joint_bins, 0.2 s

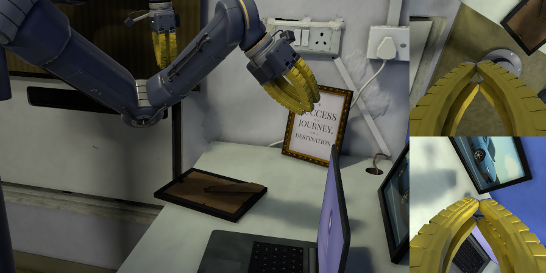R joints 50 -14 48 124 99 116 67, 542 -539 304, 44 -52 -73, -15 -85 51, 0. L joints 89 14 -85 96 123 -113 93, 574 -32 309, 7 -4 -100, -43 -90 0, 0. Camera -248 -1014 571, 66 66 -35, 71 -70 1

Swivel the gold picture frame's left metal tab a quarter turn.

99 135 107 138 168 128 143 0 120 124 127 143 102 136 140 0
